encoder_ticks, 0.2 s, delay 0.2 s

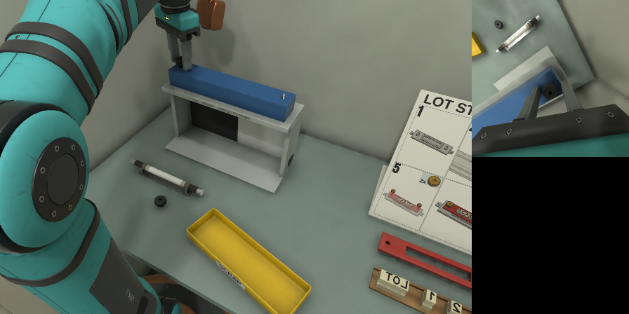R joints -13 -11 102 0 90 42, 527 107 250, 0 0 -100, 48 88 0, 42. Camera -112 -262 627, 68 24 -69, 34 -94 2
1901,1919,3203,2048,3067,2522,42

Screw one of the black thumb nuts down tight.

1901,1919,3203,2048,3069,1955,42
